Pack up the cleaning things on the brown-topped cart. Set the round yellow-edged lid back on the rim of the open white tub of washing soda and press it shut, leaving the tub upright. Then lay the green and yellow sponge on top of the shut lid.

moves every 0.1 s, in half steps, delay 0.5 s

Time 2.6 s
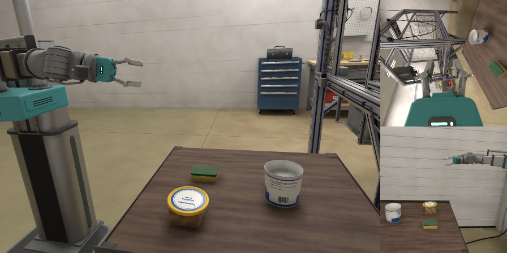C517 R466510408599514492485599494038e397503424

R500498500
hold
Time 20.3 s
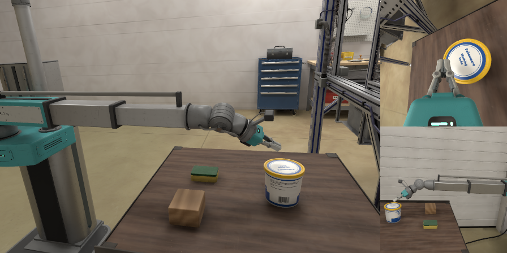C517 R562574427584553502476541412000e497548433

R506510486482500513500
R504508494492500510500
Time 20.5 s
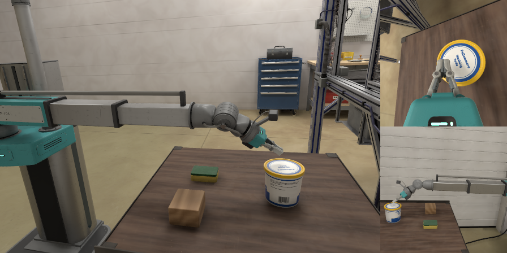C517 R563577426580559496475529408000e500547434

R502512500500500512500
R500512500502500512500
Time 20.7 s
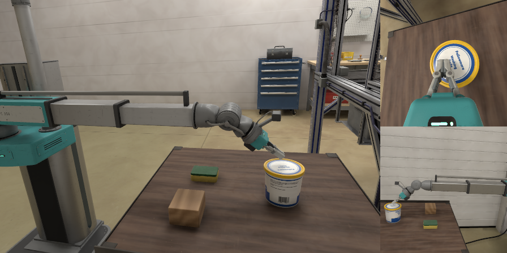C517 R563579423576564490474516405000e502548435

R500510500502500510500
R500508500502500508500
